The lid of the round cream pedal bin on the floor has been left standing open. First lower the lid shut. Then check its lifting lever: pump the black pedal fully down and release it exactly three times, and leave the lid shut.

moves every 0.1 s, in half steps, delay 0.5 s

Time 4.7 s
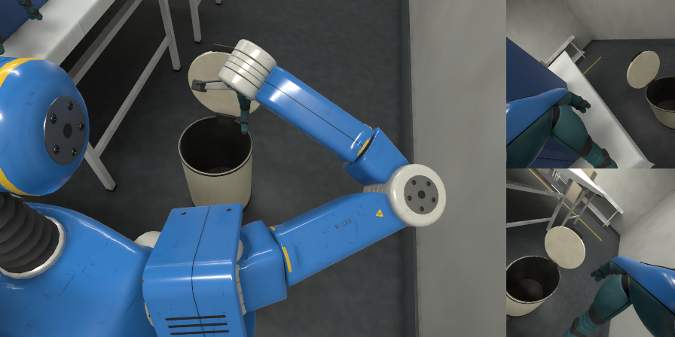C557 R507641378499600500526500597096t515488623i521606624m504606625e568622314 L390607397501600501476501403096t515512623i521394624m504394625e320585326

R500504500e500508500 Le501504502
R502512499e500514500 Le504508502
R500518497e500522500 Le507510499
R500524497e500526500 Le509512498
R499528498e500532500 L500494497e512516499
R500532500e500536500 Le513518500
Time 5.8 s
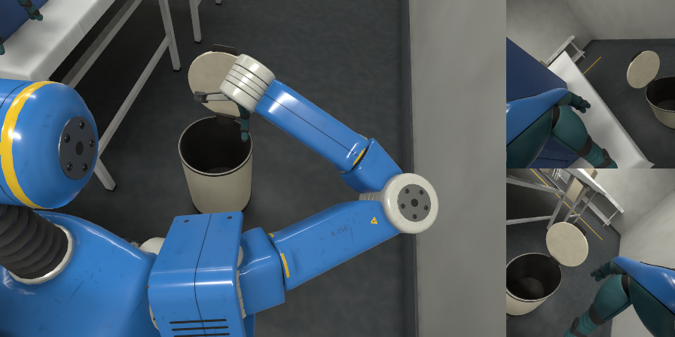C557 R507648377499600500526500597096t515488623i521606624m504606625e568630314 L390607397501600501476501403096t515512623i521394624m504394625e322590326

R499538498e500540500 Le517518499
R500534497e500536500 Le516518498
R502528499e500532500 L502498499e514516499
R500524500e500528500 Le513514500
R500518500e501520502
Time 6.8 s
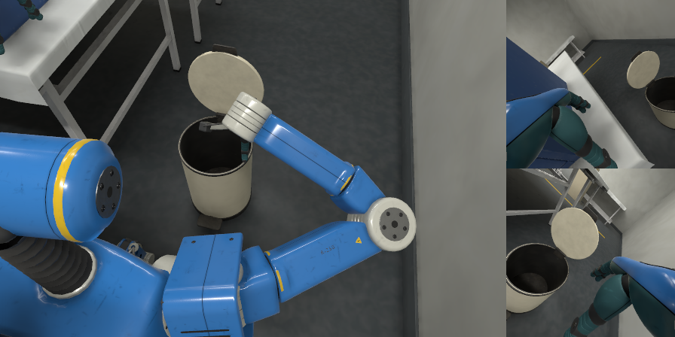C557 R507668378499600500526500597096t515488623i521606624m504606625e568649314 L390607398501600501476501403096t515512623i521394624m504394625e330599326

R507476532503500513500t500512501i500488501m500488500
R507468545505500519500m500488500
R507466551504500522500t500512500i500489500m500488500
R508464555507500525500t500511500i500489500m500488500
R508464559508500527500t500513500i500489500m500488500
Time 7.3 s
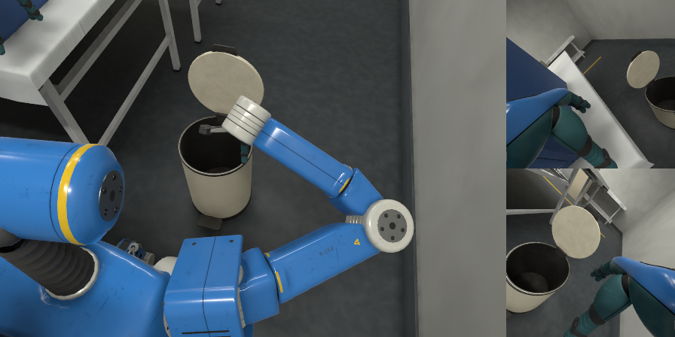C557 R507668379498600500526500597096t515488623i521605624m504605625e568650314 L390607397501600501476501403096t515512623i521394624m504394625e330600325

R508466562507502528500t500513500i500489500m500488500
R506468566508502529500t500503500i500499500m500499500
R505470568509500531500t501513498i500492499m500496499
R503472569509500531500t500501500i500497500m500498500
R504474573507500532500t501513498i500489499m500492499e477524536
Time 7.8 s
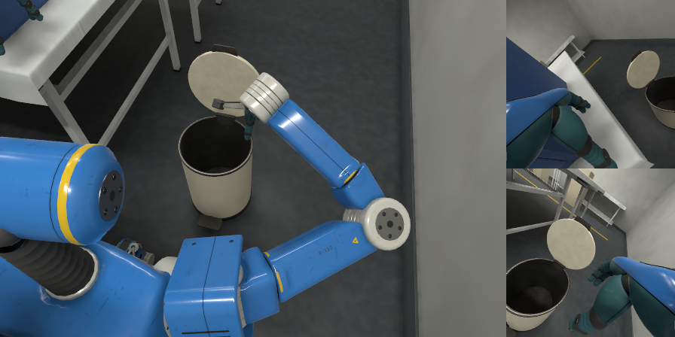C557 R508661391480598504526501597065t515506625i521586626m504587625e567652316 L390607397501600501476501403096t515512623i521394624m504394625e330600325

R504478576509502534500t499497500i500501500m500498500e472528539
R502482574509502534500i500502500
R501486573509502531500t499494501
R499488570509500531500
R496492566509500531500
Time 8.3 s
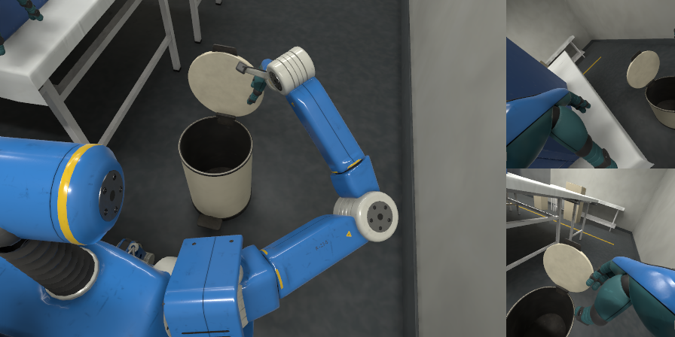C557 R508653409454588510525503597043t516519624i521576625m504578625e563656324 L390607397501600501476501403096t515512623i521394624m504394625e330600325

R497494564508502529500
R494498558508502527500
R494500553507502525500 L499496498
R494504548506502523500
R495504539506502521500
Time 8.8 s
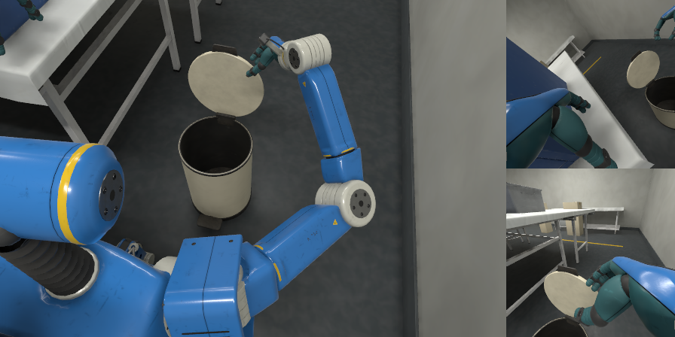C557 R508649429430570514524504597045t515517624i521577625m504576625e555662333 L390607397501600501476501403096t515512623i521394624m504394625e330600325

R496504534505500516500
R498502520503500510500
R498498507
hold
hold
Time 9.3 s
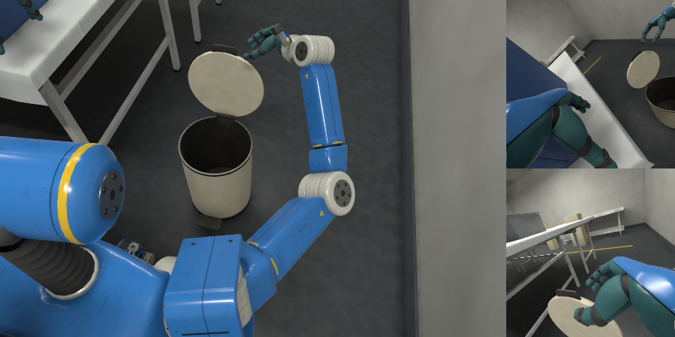C557 R506648443416552518524505597045t515517624i521577625m504576625e547666340 L390607397501600501476501403096t515512623i521394624m504394625e330600325

hold
hold
R500494497
hold
hold
R502496499
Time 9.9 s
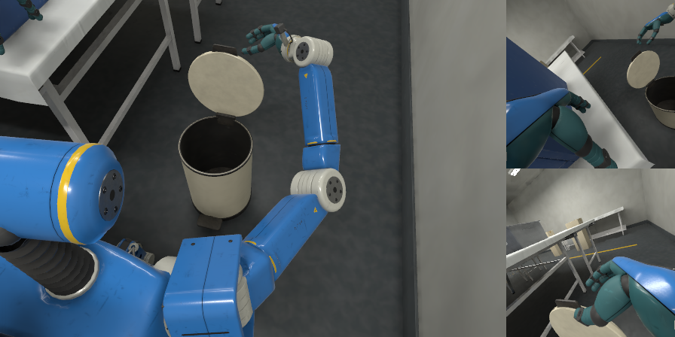C557 R505649447413546519524504597045t515517624i521577625m504576625e546666342 L390607397501600501476501403096t515512623i521394624m504394625e330600325

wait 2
R490504500t500506500i500490500m500490500
R480510503
R471516505t500506500i500495500m500495500
R467516506t500504500i500498500m500498500
R465516507t500504500i500499500
R465516507i500497500
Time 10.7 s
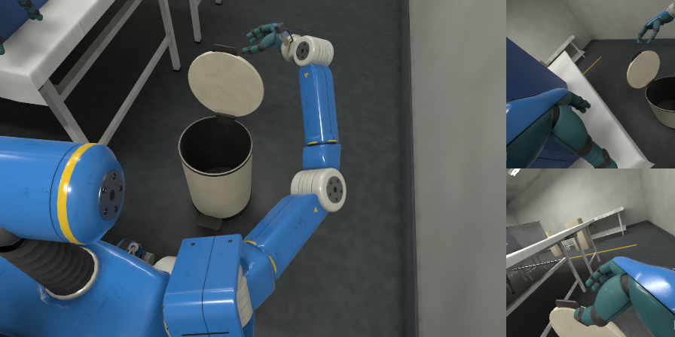C557 R505649447413546519524504597041t515518624i521574625m504574625e546666342 L390607397501600501476501403096t515512623i521394624m504394625e330600325

R468514507t501512497i500491498m500495499
R474510505t500505499i500497499m500499500
R484504502t500498500i500503500m500501500
Ri500505501
Rt500496501
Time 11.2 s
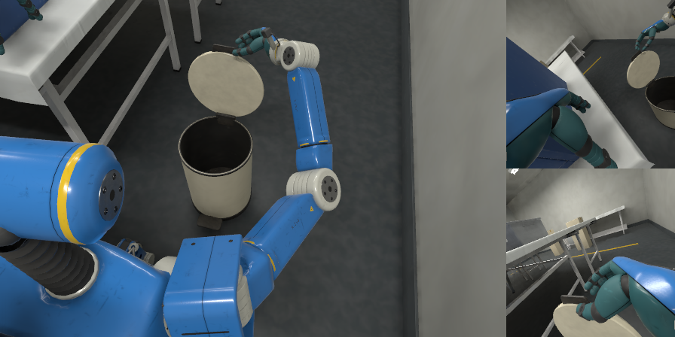C557 R496654449413546519524504597027t515526624i521567625m504567625e543669343 L390607397501600501476501403096t515512623i521394624m504394625e330600325

hold
hold
Rt500505500i500496500m500496500
hold
Rt500505500i500496500m500496500
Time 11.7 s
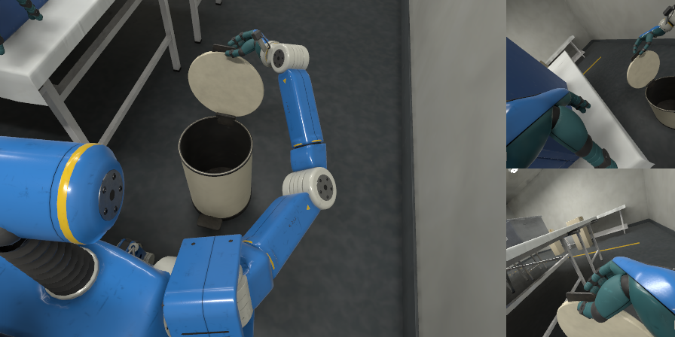C557 R492656450413546519524504597025t515527624i521566625m504567625e541670344 L390607397501600501476501403096t515512623i521394624m504394625e330600325

Rt500504500i500496500m500496500
Rt500503500i500496500m500496500
Rt500504500i500496500m500496500
Rt500504500i500495500m500496500
Rt500504500i500495500m500496500
Rt500504500i500495500m500496500
Rt500504500i500501500m500496500
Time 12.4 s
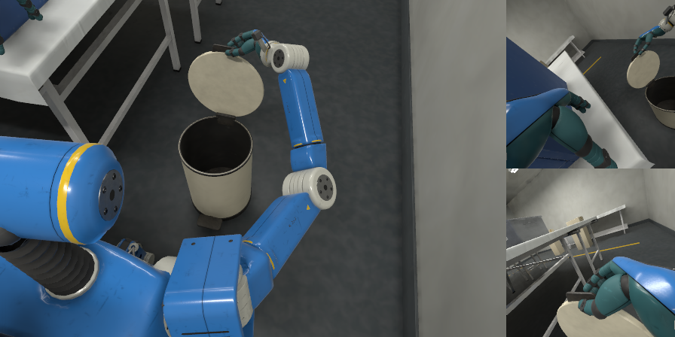C557 R492656450413546519524504597013t515533624i521561625m504561625e541670344 L390607397501600501476501403096t515512623i521394624m504394625e330600325

Rt500499500m500495500
Rt500502499i500497499m500500499
Rt500507498i500493499m500499499
Rt501511496i499491497m500498498
Rt501511496
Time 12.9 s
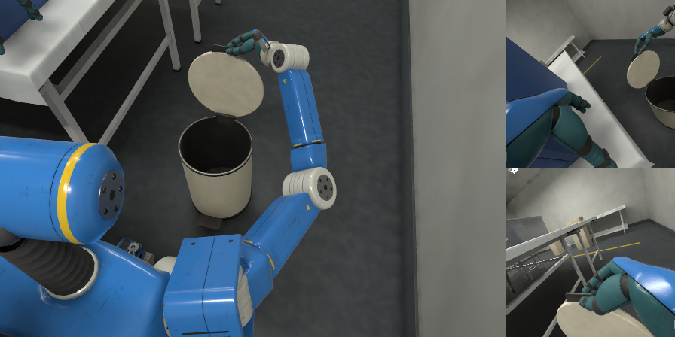C557 R492656450413546519524504597003t515538625i521555626m504555625e541670344 L390607397501600501476501403096t515512623i521394624m504394625e330600325

hold
Rm500497499
hold
hold
R499496488504500499500e502514493
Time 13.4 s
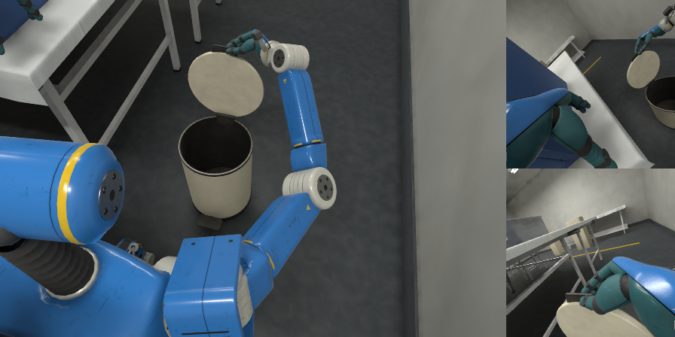C557 R492656450413546519524504597001t515538624i521554625m504554625e541670344 L390607397501600501476501403096t515512623i521394624m504394625e330600325

R496496478509500498500e509524485
R494496469510500497500
R491496466512500496500
R492498463515500496500
R490500462516500498500
R491500459516500498500
R489500457515498496500
R491502456516498495500
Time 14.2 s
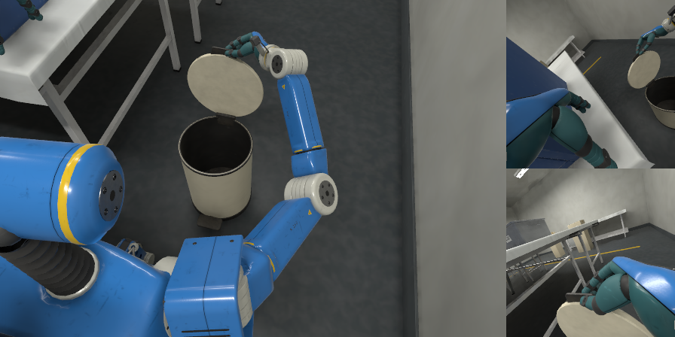C557 R491655446414546522524498597001t515538624i521554625m504554625e544675340 L390607398501600501476501403096t515512623i521394624m504394625e330600325

R491502453518500496500
R492504451519500495500
R491506449519498495500e509538460
R489508450520498497500
R489510450520500497500
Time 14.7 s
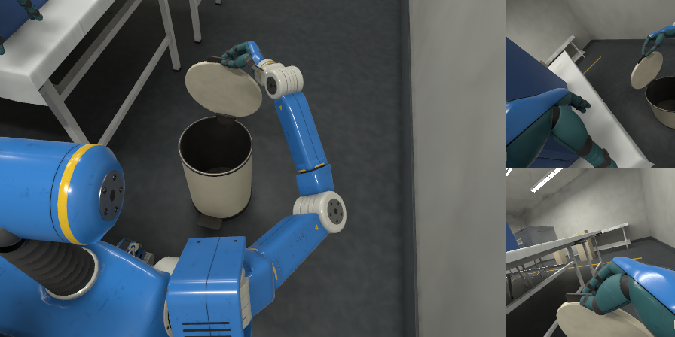C557 R489656436416546529524484596001t515538624i521554625m504554625e550682331 L390607397501600501476501403096t515512623i521394624m504394625e330600325

R491514449522500496500
R489516450522498496500
R489518450522498496500
R489520450521500494500
R490520452521500494500
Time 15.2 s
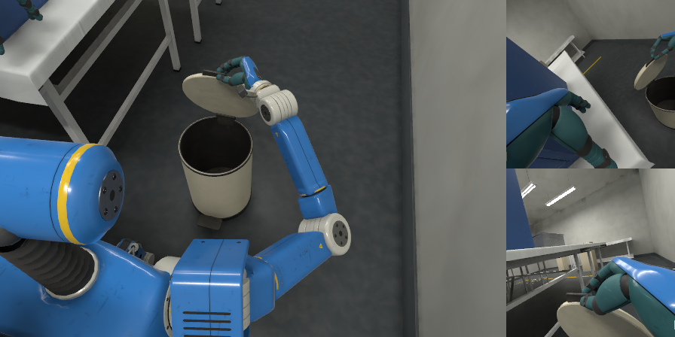C557 R486659424418543537523466591001t515538624i521554625m504554625e552692320 L390607398501600501476501403096t515512623i521394624m504394625e330600325

R490522455522498496500
R490524455520498497500
R490526455520500497500
R491528456522500496500
R492530461521498494500
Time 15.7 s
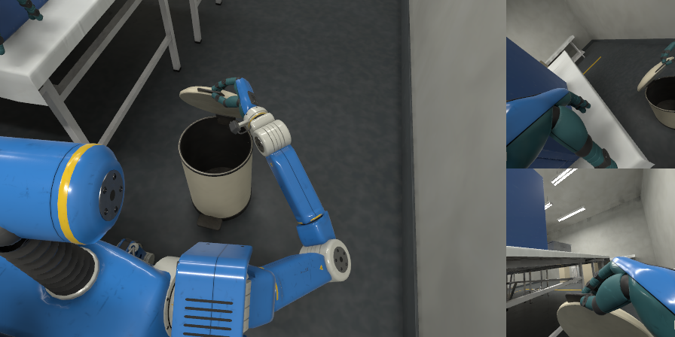C557 R483665412420540545521448583001t515538624i521554625m504554625e552702307 L390607398501600501476501403096t515512623i521394624m504394625e330600325

R493532462519498495500
R493532465518500496500
R494530469518500496500
R495530471518498496500
R496530472516498495500
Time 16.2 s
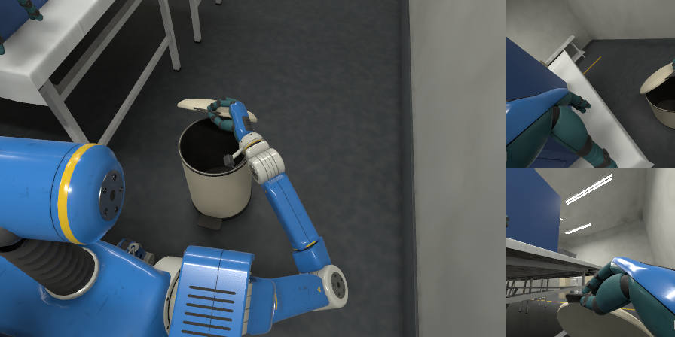C557 R481673402421534552519433572001t514538624i521554625m504554625e552708294 L390607398501600501476501403096t515512623i521394624m504394625e330600325

R496530475515500496500
R497526480513500497500
R498526481513500497500
R498524481510500497500
R498522484509500498500
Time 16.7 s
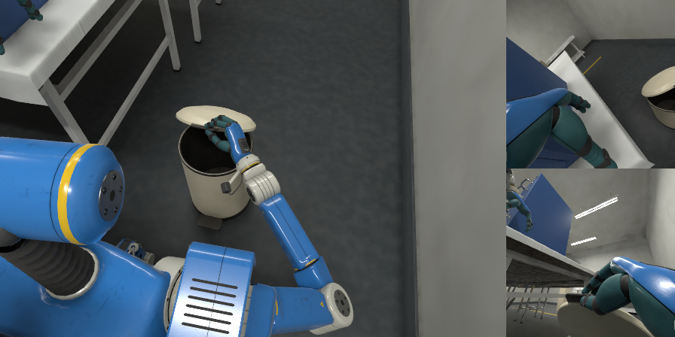C557 R479682394422527557515420559001t515538624i521554625m504554625e554708285 L390607398501600501476501403096t515512623i521394624m504394625e330600325

R498512491506498498500
hold
hold
R499510493504500499500
R499522486510500497500
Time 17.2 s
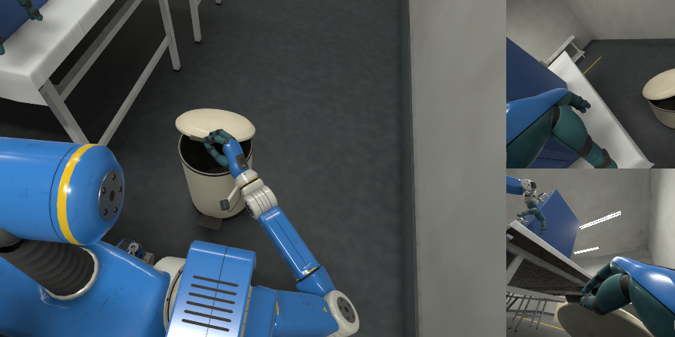C557 R478689389423523560513414550001t515538624i521554625m504555625e554707280 L390607398501600501476501403096t515512623i521394624m504394625e330600325

R498534481515500496500
R498540481518500496500
R497546480520500497500
R497550480522500496500
R499548483521500494500
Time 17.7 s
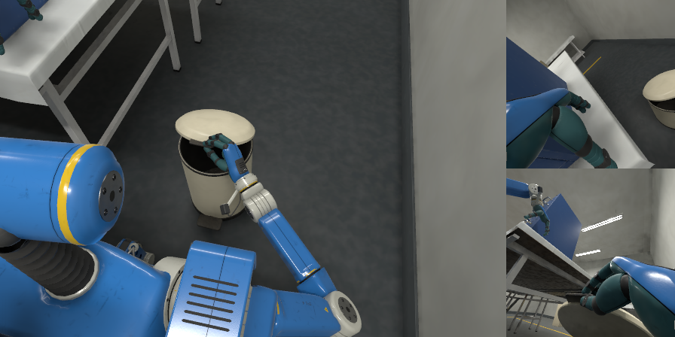C557 R477692388423522560512412547001t515538624i521553625m504554625e555707280 L390607397501600501476501403096t515512623i521394624m504394625e330600325

R502546486519500495500t502510497m501496498
R501544489519500495500
R499542493516500495500
R501536494515500496500
R500530497512500496500
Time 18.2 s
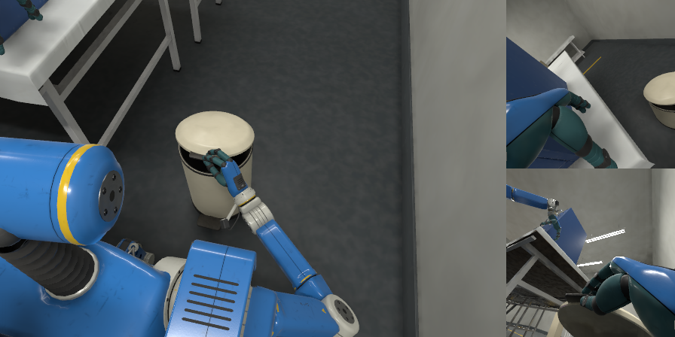C557 R476703384424513564509405531001t515538624i521553625m504555625e553709279 L390607398501600501476501403096t515512623i521394624m504394625e330600325

R502526499510500497500
R502520499509500498500
R502516499508500497500
R502514499506500498500
R503512500504500499500
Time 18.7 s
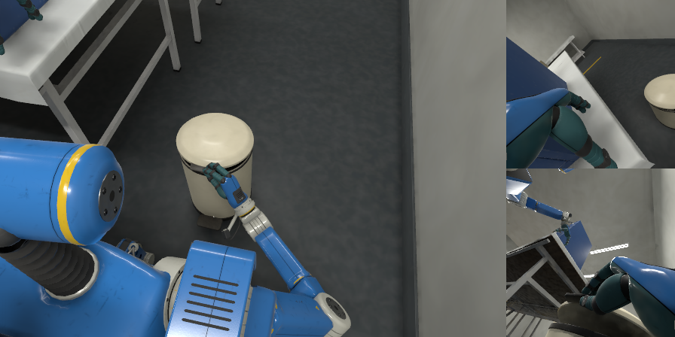C557 R476714382424506565505401515001t515538624i521553625m505554625e549712281 L390607397501600501476501403096t515512623i521394624m504394625e330600325

R503508500504500499500
hold
hold
hold
Rt501506498i500497499m500498499
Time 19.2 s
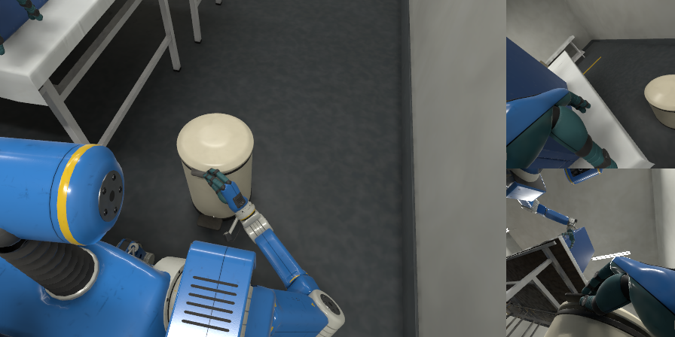C557 R476720381424503565503400508001t515538624i521553625m505554625e547714283 L390607397501600501476501403096t515512623i521394624m504394625e330600325

Rt500501500i500500501m500499500
R503498500t500498500i500502500m500502500
Rt500496500i500504500m500505500
Rt500490499i500512499m500512500
Ri500513500m500511500
Rt500494500i500509500
hold
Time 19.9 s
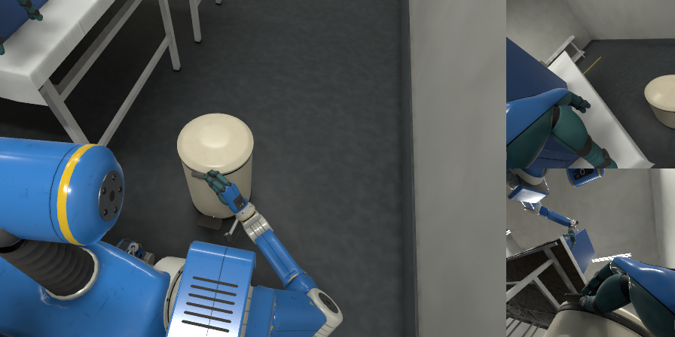C557 R476721381424503565502400507004t515536625i521554626m505555625e547714284 L390607397501600501476501403096t515512623i521394624m504394625e330600325

hold
hold
hold
hold
Rm499500500
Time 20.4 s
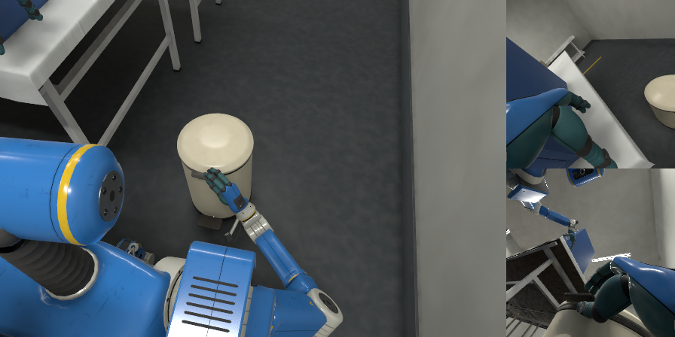C557 R476721382424503565502400507026t515526624i521567625m504567625e547714283 L390607397501600501476501403096t515512623i521394624m504394625e330600326

R499498498
hold
R499500498
R502500493
R509500483
R515500473
R518502468
R520504467
R517504469
R511502476
R506500488
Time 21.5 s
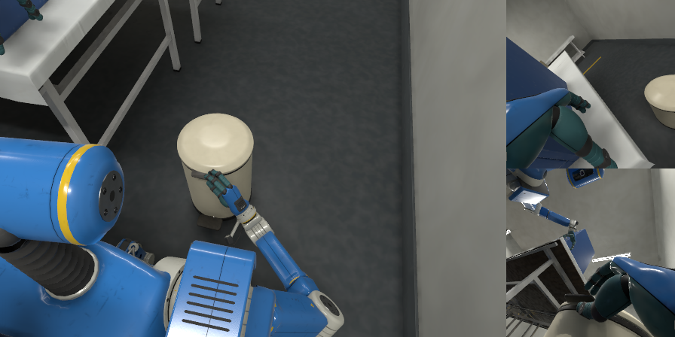C557 R478721378424503565502400507026t515526624i521567625m504567625e548713281 L390607397501600501476501403096t515512623i521394624m504394625e330600326

hold
hold
hold
R500498500
hold
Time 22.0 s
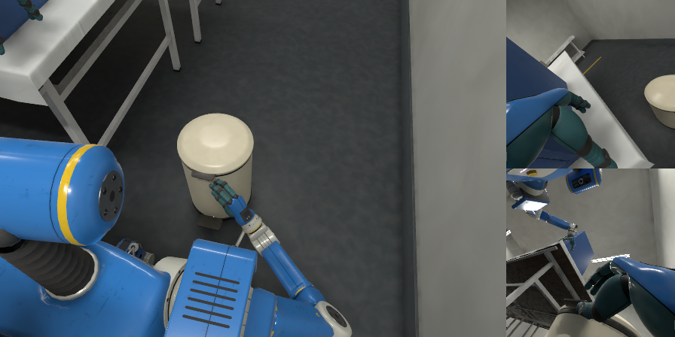C557 R481722372424503565502400507026t515526624i521567625m504567625e550711275 L390607397501600501476501403096t515512623i521394624m504394625e330600325

R500498500
hold
R500498500
hold
R500498500
Rt504502500i501504501m500501501
Rt527513498i502524501m500514504
Rt546533486i503548492m500540503
Rt545550469i504558480m500567488
Rt520558457i504549473m501561479
Rt494548462i502527480m501541476
Rt490525479m501518485
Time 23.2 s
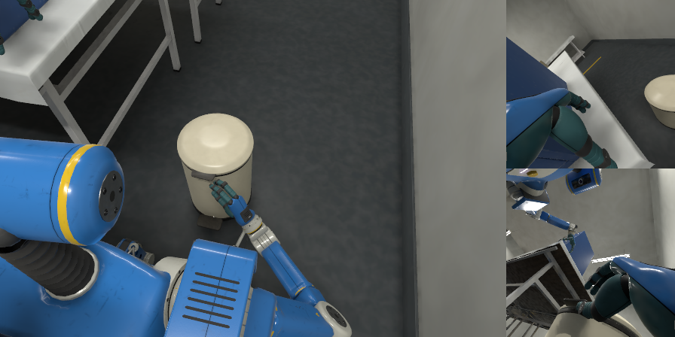C557 R481723372424503565502400507029t524529625i522576626m504571627e550712276 L390607397501600501476501403096t515512623i521394624m504394625e330600326

Rt493507496i499499501m500506495
Rt499492507i494477519m499480514
Rt493479513i491444529m499432519
Rt482466511i492421521m501402487
Rt469458500i498433506m503423457
